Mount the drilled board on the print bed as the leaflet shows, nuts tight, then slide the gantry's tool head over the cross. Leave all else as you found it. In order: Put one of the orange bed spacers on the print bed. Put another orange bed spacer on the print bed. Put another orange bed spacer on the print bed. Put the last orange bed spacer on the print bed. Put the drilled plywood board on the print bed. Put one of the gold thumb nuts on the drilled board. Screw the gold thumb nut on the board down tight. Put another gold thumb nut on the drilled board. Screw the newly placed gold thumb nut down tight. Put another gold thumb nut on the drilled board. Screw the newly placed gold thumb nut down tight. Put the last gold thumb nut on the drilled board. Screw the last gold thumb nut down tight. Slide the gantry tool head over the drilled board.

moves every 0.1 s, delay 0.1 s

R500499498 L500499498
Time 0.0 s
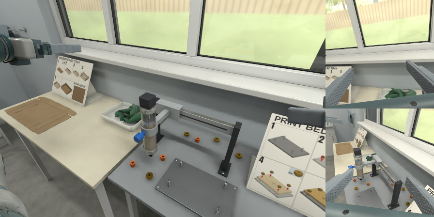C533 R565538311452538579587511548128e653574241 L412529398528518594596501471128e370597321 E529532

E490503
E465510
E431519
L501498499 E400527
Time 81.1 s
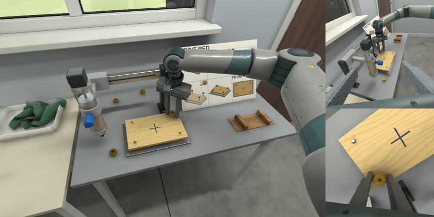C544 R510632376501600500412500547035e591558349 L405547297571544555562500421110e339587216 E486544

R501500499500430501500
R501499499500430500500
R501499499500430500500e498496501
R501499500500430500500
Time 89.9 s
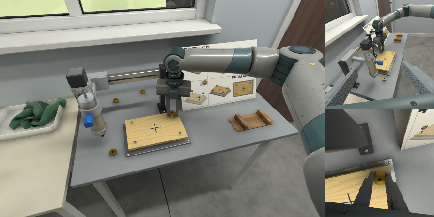C544 R510632376500600500599500486027e591557349 L405547297571544555562500421110e339587216 E486544

R501499500500562500500
R501499500500568500500e500502500
R501499499501570500500
R501499499501570500500e500500500
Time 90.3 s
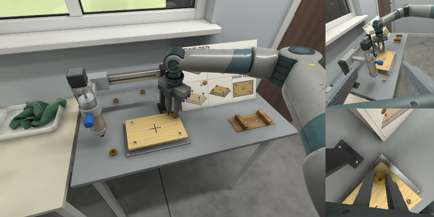C544 R510632376500600499568499426027e591557349 L405547297571544555562500421110e339587216 E486544

R501499499501570500500
R501499499500570500500
R501499499500570500500e497501501
R501499499500571500500
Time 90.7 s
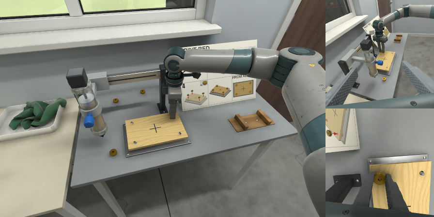C544 R510632375500600500492500400027e591557349 L405547297571544555562500421110e339587216 E486544

R501499499500571500500
R501499499500571500500
R501499499500570499500e497501501
R501499499500570499500
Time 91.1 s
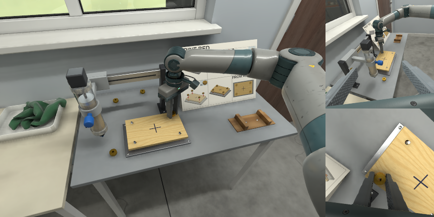C544 R510632376500600500421500439027e591558349 L405547297571544555562500421110e339587216 E486544

R501499499500570499500
R501499499501570499500e497501501
R501499499501570500500
R501499499501570500500
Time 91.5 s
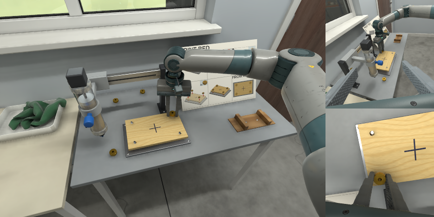C544 R510632376500600500401500516027e591558349 L405547297571544555562500421110e339587216 E486544

R501499499500571500500e500501500
R501499499500571500500
R500499499500570500500
R500499499500566500500
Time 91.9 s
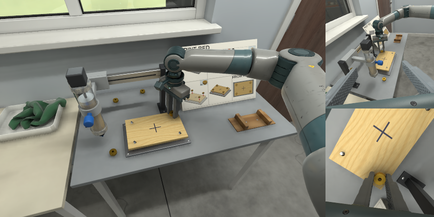C544 R510632376500600500445500584027e591558349 L405546297571544555562500421110e339587216 E486544

R500499499500547500500
R500499499500526500500
hold
hold
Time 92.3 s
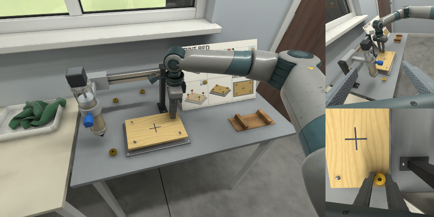C544 R510632376500600500493500600027e591560349 L405546297571544555562500421110e338587216 E486544

hold
hold
R500499499500499500510
R500499499500499500509
hold
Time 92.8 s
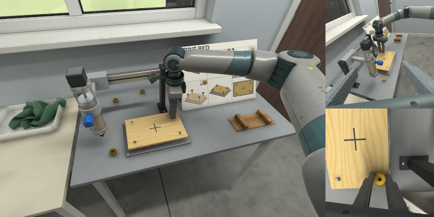C544 R510632376500600500495500600027e591560349 L405546297571544555562500421110e338587216 E486544

hold
R502499499500488500500
R502499499500466501500e500498500
R501499500500446501500
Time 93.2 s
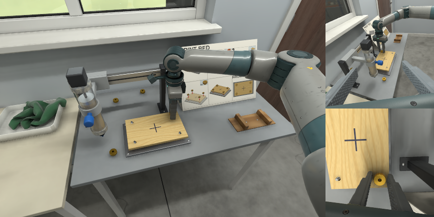C544 R510632375501600500491501600036e591560349 L405546297571544555562500421110e339587216 E486544

R501499500500434501500
R501499499500431500500e498495501
R501499499500430500500
R501499499500430500500
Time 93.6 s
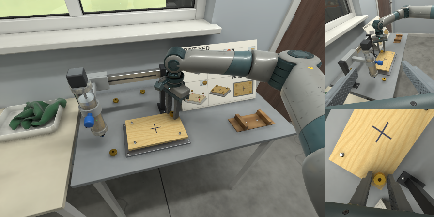C544 R510632376500600500430500572036e591559349 L405547297571544556562500421110e339587216 E486544

R501500499500429500500
R501500499500429500500
R501499500500430500500e498496501
R501499499499430500500
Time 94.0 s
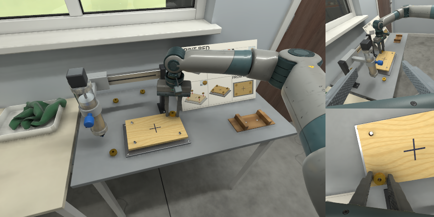C544 R510632376500600500400500497036e591559349 L405547297571544555562500421110e339587216 E486544

R501499500499430500500
R501498500500430500500
R501499500500430500500e500498500
R501499499500430500500
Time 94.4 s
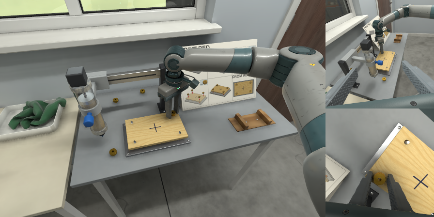C544 R510631376500600500434500425036e591557349 L405546297571544555562500421110e338586216 E486544

R501499499500429500500
R501500499500429500500e500499500
R501500499500430500500
R501499500500430500500
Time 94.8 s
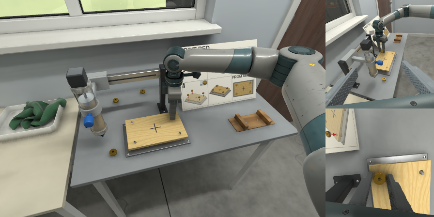C544 R510632375500600500501500400036e591557349 L405547297571544555562500421110e339587216 E486544

R501499499500430500500e500498500
R501499499499430500500
R501499499499430500500
R501499500499442501500
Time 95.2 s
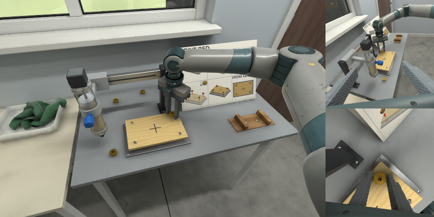C544 R510632375501600500580500440036e591557349 L405547297571544556562500421110e339588216 E486544

R501499500500464501500
hold
hold
R501500499500499500464
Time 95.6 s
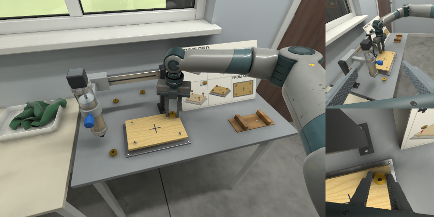C544 R510632376500600500599500488036e591557349 L405547297571544555562500421110e339588216 E486544

hold
hold
hold
R501500499500513500500e498497501
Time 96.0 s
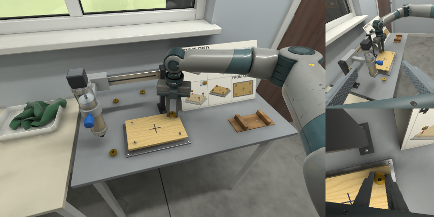C544 R510632376500600500599500489027e591557349 L405547297571544555562500421110e339588216 E486544

R501500499500534500500
R501500499500555500500
R501500499501566500500
R501500499501570500500e497502501
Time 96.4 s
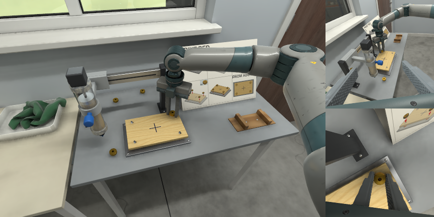C544 R510631376500600500587500450027e591555349 L405546297571544555562500421110e339586216 E486544

R501499499501570500500
R501499499500570500500
R501499499500570500500
R501499499500570500500e497501501
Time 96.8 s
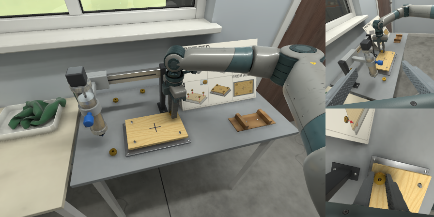C544 R510631375500600500523500403027e591556349 L405546297571544555562500421110e338586216 E486544

R501499499500570500500
R501499499500570500500
R501499499501571500500
R501499499501571500500e499501500
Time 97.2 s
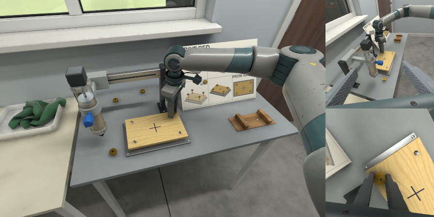C544 R510631376500600500444500417027e591556349 L405546297571544555562500421110e338586216 E486544

R501499499500570500500
R501499499500570500500
R501499499500570500500e497502501
R501499499500571500500
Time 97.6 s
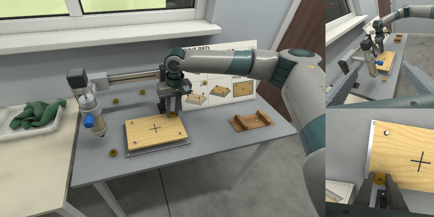C544 R510632376500600500401500485027e591559349 L405547297571544556562500421110e339588216 E486544

R501499499500570499500
R501499499500570499500e497501501
R501499499500570499500
R501499499500571500500
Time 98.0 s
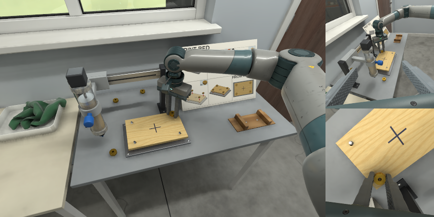C544 R510632376500600500422500562027e591559349 L405546297571544555562500421110e339587216 E486544

R501499499500571500500
R501499499500558500500
R501499499500536500500e497500501
hold
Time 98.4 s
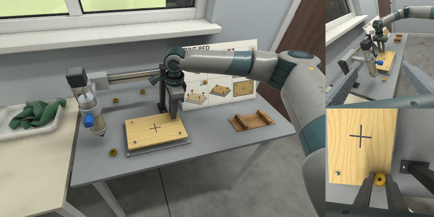C544 R510632376500600500486500599027e591560349 L405546297571544555562500421110e339587216 E486544

hold
hold
hold
R501499499500500500510
R501499499500500500508
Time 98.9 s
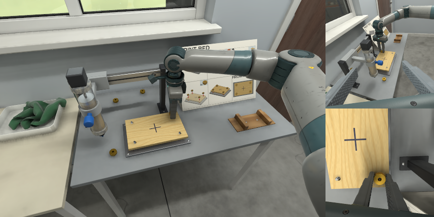C544 R510632376500600500494500600027e591559349 L405546297571544555562500421110e339587216 E486544

hold
hold
R501499500500496500500
R501499499500477500500
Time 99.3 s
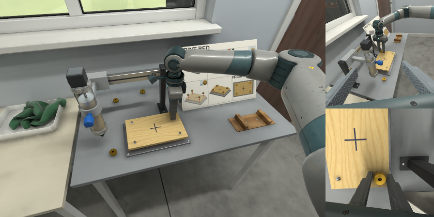C544 R510632376500600500494500600035e591559349 L405546297571544555562500421110e339587216 E486544

R501499499500455500500
R501499499500439500500
R501499499500432500500e497498501
R501499500500430500500
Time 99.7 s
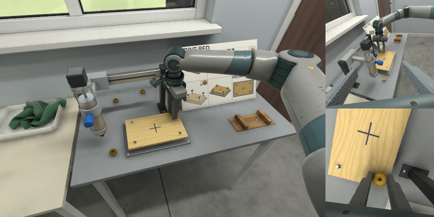C544 R510632375500600500455500589035e591559349 L405546297571544555562500421110e339587216 E486544

R501499500500430500500
R501500499499430500500e498496501
R501500499499430500500
R501499499499430500500
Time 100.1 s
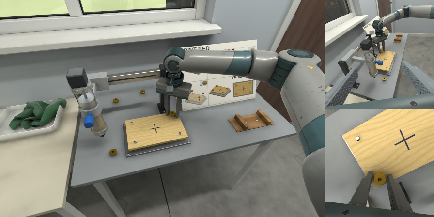C544 R510632376500600500407500537035e591559349 L405547297571544556562500421110e339588216 E486544

R501499500500430501500
R501499500500430501500e500498500
R501499500500430501500
R501499499500429500500
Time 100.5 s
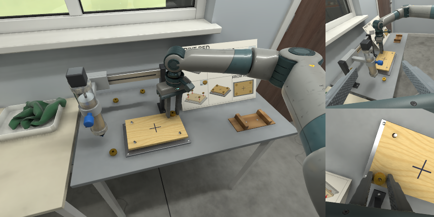C544 R510632376500600500409500458035e591558349 L405546297571544555562500421110e339587216 E486544

R501499499500429500500
R501499499500430500500e497498501
R501499500500430500500
R501499500500430500500
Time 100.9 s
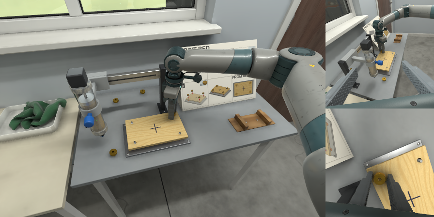C544 R510632375500600500480500402035e591558349 L405547297571544555562500421110e339587216 E486544

R501500499500430500500e498497501
R501499499500430500500
R501499499500430500500
R501499499500429501500
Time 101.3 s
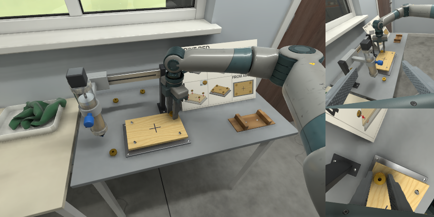C544 R510632376501600500558500419035e591556349 L405546297571544555562500421110e339587216 E486544

R501499499499433501500e500498500
R501499499500453500500
R501499500500475500500
hold
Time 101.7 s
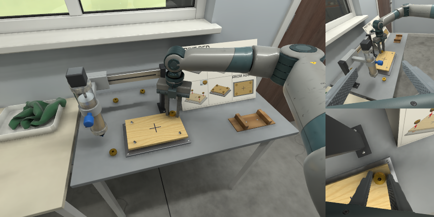C544 R510632375500600500598500481035e591555349 L405546297571544555562500421110e339587216 E486544

R501499500500498500465
R501499499
hold
hold
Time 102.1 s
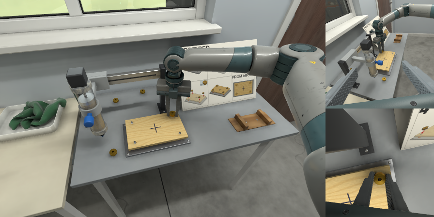C544 R510632376501600500599499489027e591555349 L405547297571544555562500421110e339587216 E486544

R501499499500504500500
R501499499500523500500
R501499499500545500500
R501499499500562500500
R501499499501568500500e500501500
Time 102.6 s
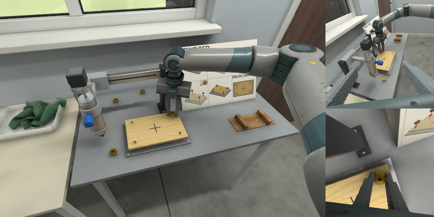C544 R510632376500600500595499467027e591556349 L405547297571544555562500421110e339587216 E486544

R501499499501570500500
R501499499501570500500
R501499499500570500500
R501499499500570500500e500501500
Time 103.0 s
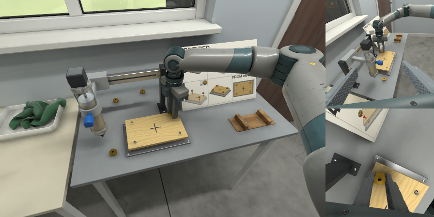C544 R510632376500600500542500409027e591556349 L405547297571544555562500421110e339587216 E486544

R501499499500570500500
R501499499501570500500
R501499499501571500500
R501499499501571500500e500500500
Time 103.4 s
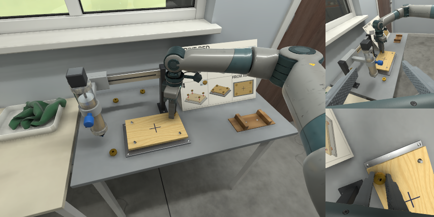C544 R510632376500600500472500404027e591557349 L405547297571544555562500421110e339587216 E486544

R501499499500570500500
R501499499500570500500
R501499499500570500500
R501499499500571500500e497501501
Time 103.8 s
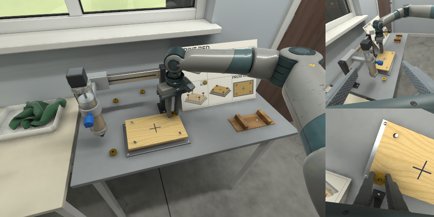C544 R510632376500600500406500465027e591558349 L405547297571544555562500421110e339587216 E486544

R501499499500570499500
R501499499500570499500
R501499499500570499500
R501499499501571499500
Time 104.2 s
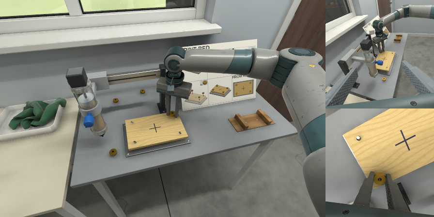C544 R510632376500600500411500545027e591558349 L405546297571544555562500421110e339587216 E486544

R501499499501571500500e497501501
R501499499500567500500
R501499499500547500500
R501499499500525500500
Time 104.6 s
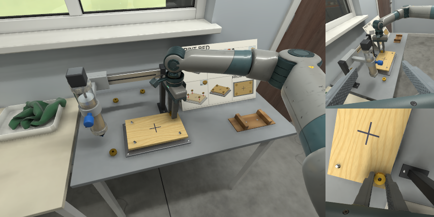C544 R510632376500600500472500596027e591559349 L405546297571544555562500421110e339587216 E486544

hold
hold
hold
hold
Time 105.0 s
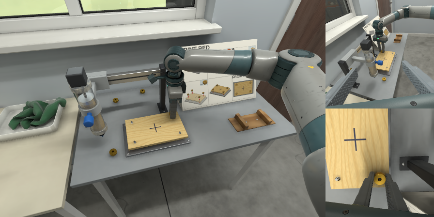C544 R510632376500600500494500600027e591559349 L405546297571544555562500421110e339587216 E486544

R501498499500500500510
R501498499500500500509
hold
hold
R501500500500488500500
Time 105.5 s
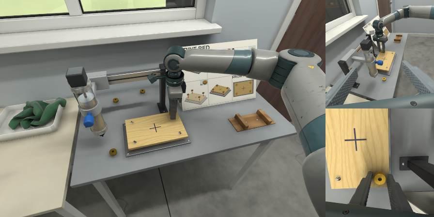C544 R510631375500600500494500600036e591559349 L405546297571544555562500421110e339587216 E486544

R501500500500466500500
R501500499500445500500
R501499499500433500500e500498500
R501499499499430500500
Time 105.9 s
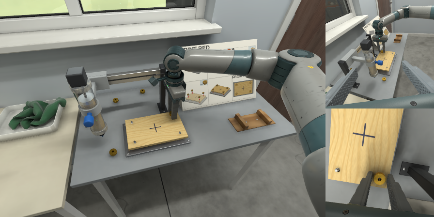C544 R510631376500600500464500593036e591559349 L405546297571544555562500421110e339587216 E486544

R501499499499429500500
R501500499499429500500e498496501
R501499499500429501500
R501499500500429501500
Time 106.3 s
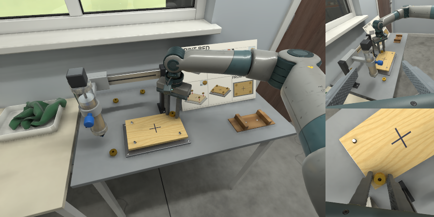C544 R510632375501600500407501536036e591559349 L405547297571544555562500421110e339587216 E486544

R501498500500429501500
R501499500500429500500e497497501
R501499500500429500500
R501499499500429500500
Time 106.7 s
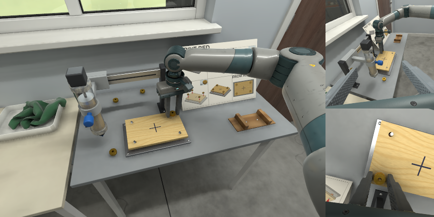C544 R510631376500600500406500465036e591557349 L405546297571544555562500421110e338586216 E486544

R501499499500429500500
R501500499500429500500e497499501
R501499500500429500500
R501499500500429500500
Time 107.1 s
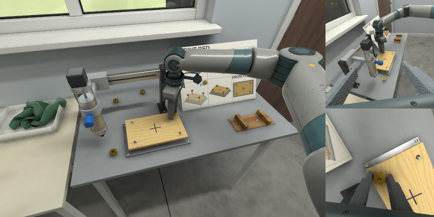C544 R510632375500600500473500404036e591557349 L405547297571544555562500421110e339587216 E486544

R501499499500429500500e500498500
R501500499500429500500
R501499499500429500500
R501499499500442500500
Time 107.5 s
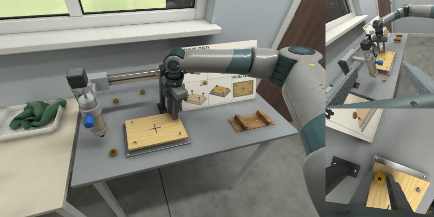C544 R510632376500600500553500415036e591557349 L405547297571544556562500421110e339588216 E486544

R501499499500464500500
hold
hold
R501499500500499501464
